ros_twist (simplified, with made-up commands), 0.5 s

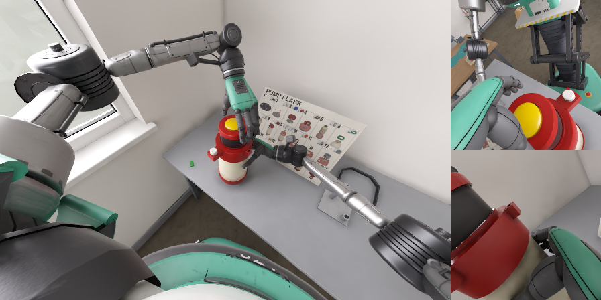R 463 103 858, -57 78 -26, 81 59 0, 96, tips 16 -18 120, 21 108 123, 4 107 125, -13 104 122, -28 101 104. L 440 120 1021, -6 6 -100, 72 69 0, 96, tips 16 21 118, 21 -114 119, 4 -115 121, -13 -115 117, -28 -110 99. Base. Head 19 48. Camera 106 26 1345, 58 22 -79, 32 -95 -2

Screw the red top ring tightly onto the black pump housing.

right_twist: {linear: {x: 0.000, y: 0.000, z: 0.000}, angular: {x: 0.00, y: 0.00, z: 0.00}}
right_gripper: {position: 0.096}
right_thumb: {thumb_x: 0.000, thumb_y: 0.000, thumb_z: 0.000}
right_index: {index_x: 0.000, index_y: 0.000, index_z: 0.000}
right_middle: {middle_x: 0.000, middle_y: 0.000, middle_z: 0.000}
right_ring: {ring_x: 0.002, ring_y: 0.001, ring_z: -0.001}
right_little: {little_x: 0.000, little_y: 0.000, little_z: 0.000}
left_twist: {linear: {x: -0.002, y: -0.011, z: -0.002}, angular: {x: 0.01, y: -0.01, z: 1.71}}
left_gripper: {position: 0.096}
left_thumb: {thumb_x: 0.000, thumb_y: 0.000, thumb_z: 0.000}
left_index: {index_x: 0.000, index_y: 0.000, index_z: 0.000}
left_middle: {middle_x: 0.000, middle_y: 0.000, middle_z: 0.000}
left_ring: {ring_x: 0.000, ring_y: 0.000, ring_z: 0.000}
left_little: {little_x: 0.000, little_y: 0.000, little_z: 0.000}
cmd_vel: {linear: {x: 0.000, y: 0.000}, angular: {z: 0.000}}
head: {pan: 0.00, tilt: 0.00}
